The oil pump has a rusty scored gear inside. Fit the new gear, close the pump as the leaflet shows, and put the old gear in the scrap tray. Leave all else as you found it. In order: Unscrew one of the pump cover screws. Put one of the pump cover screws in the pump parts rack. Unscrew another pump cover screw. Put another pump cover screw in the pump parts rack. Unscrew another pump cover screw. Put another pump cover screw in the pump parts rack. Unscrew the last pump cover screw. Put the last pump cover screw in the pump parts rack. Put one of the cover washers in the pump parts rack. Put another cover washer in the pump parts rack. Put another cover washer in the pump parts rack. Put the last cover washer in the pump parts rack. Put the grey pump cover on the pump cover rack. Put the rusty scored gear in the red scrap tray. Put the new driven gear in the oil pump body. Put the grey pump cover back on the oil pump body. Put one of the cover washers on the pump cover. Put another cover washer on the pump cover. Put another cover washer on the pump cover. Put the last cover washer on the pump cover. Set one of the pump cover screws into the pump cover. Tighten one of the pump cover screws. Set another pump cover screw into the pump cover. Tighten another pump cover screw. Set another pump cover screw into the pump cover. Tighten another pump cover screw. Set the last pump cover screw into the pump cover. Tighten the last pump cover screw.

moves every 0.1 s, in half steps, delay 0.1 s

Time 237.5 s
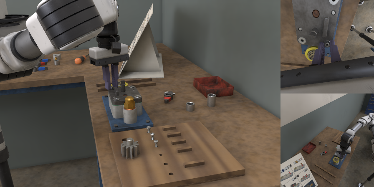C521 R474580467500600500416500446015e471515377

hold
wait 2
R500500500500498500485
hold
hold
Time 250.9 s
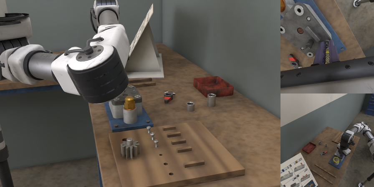C521 R474579467500600500401500517010e480541379

R498502499500500500514
R498502499499500502505
hold
hold
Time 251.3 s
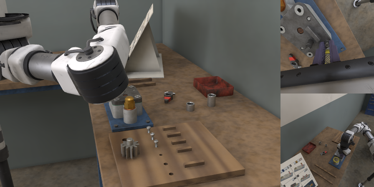C521 R474579467500600500401500516019e480541379

hold
hold
R500498500500504500500
R500498500500512500500
R500498500500524500500
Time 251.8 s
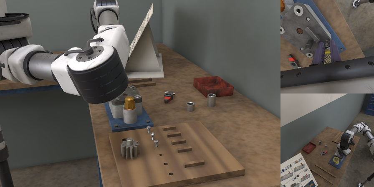C521 R474579467500600500402500518015e480540379

R500500500500546500500
R502500501500568500500
R502500501500588500500
R500500500500602500500e483450493
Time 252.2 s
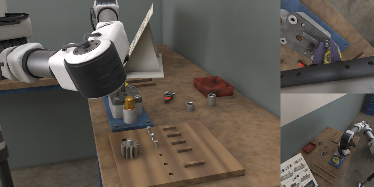C521 R474579467500600500416500554015e478535378

R500500500500608500500e479444492
R500498500500608500500
R500498500500608500500
R500500500500610500500
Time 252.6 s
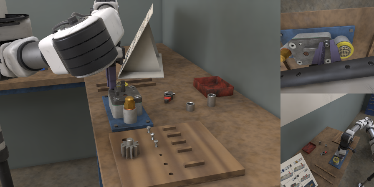C521 R474579467500600500469500595015e475526377

R500500500500610500500
R500500500500610500500e484470498
R500500500500610500500e490484497
R500500500500608500500e497498497
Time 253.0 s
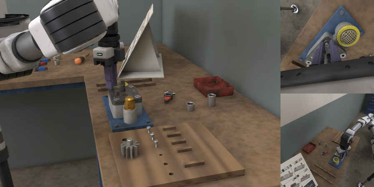C521 R474579467500600499556501583015e471516377

R500500500500608500500e497494497
R500500500501610498500e499500498
R500500500501610498500e498496499
R498500499500608500500e504508499
